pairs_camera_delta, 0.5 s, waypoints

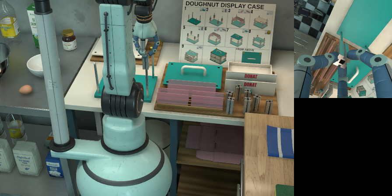R -5 -175 1617, 3 77 63, 18 -63 76, 19, tips 0 -15 144, 17 8 145, -17 8 145. Base. Camera 1088, -3 -79 -61

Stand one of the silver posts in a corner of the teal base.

position x=+4 y=+70 z=+54 grip=-15 thumb thumb_x=+0 thumb_y=+7 thumb_z=-3 index index_x=-25 index_y=-6 index_z=-13 middle middle_x=+26 middle_y=-7 middle_z=-15 | base forward=+0 left=+0 turn_left=+0.0
